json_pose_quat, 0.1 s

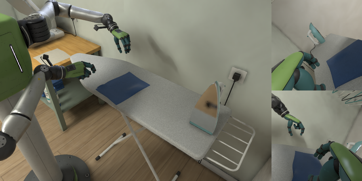R 255 301 1025, 4 61 -79, 55 65 52, 50, tips 15 14 124, 23 79 125, 6 80 125, -10 40 66, -21 39 59. L 264 604 1025, 36 -8 -93, -91 21 -37, 50, tips 15 -14 125, 24 -79 126, 7 -79 125, -10 -40 66, -21 -39 59. Camera 916 -253 1590, -43 65 -63, 83 55 0
{"right": {"position": [0.255, 0.301, 1.025], "rotation": [0.076, -0.276, -0.905, -0.313], "gripper": 0.050, "thumb": [0.015, 0.014, 0.124], "index": [0.023, 0.079, 0.125], "middle": [0.006, 0.080, 0.125], "ring": [-0.010, 0.040, 0.066], "little": [-0.021, 0.039, 0.059]}, "left": {"position": [0.264, 0.604, 1.025], "rotation": [0.116, -0.610, 0.770, -0.146], "gripper": 0.050, "thumb": [0.015, -0.014, 0.125], "index": [0.024, -0.079, 0.126], "middle": [0.007, -0.079, 0.125], "ring": [-0.010, -0.040, 0.066], "little": [-0.021, -0.039, 0.059]}}

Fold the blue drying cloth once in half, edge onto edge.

{"done": true}
